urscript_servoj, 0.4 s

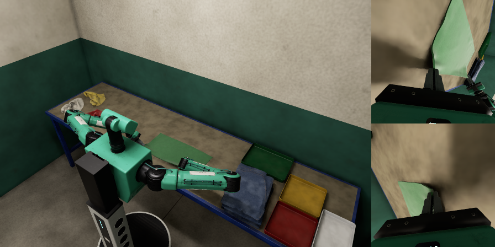R joints 86 59 -117 138 30 -71 6, 463 -240 46, 54 0 -84, -84 1 -54, 3. L joints 72 76 -101 122 99 -29 -131, 463 245 43, 24 -66 -71, 24 -67 70, 3. Torso joints 614. Base. Camera -572 -878 1470, 64 44 -63, 56 -83 0
servoj([1.4966, 1.0266, -2.0503, 2.4037, 0.5150, -1.2450, 0.0996]) # right
rq_move(247) # right
servoj([1.2490, 1.3292, -1.7590, 2.1332, 1.7349, -0.5002, -2.2864]) # left
rq_move(249) # left
set_torso([0.614])
set_base([0.000, 0.000, 0.0000])

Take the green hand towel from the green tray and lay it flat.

servoj([1.4065, 1.0347, -2.1083, 2.4583, 0.3272, -1.2909, 0.1917]) # right
rq_move(244) # right
servoj([1.2155, 1.3545, -1.8062, 2.1977, 1.5467, -0.4776, -2.1504]) # left
rq_move(250) # left
set_torso([0.615])
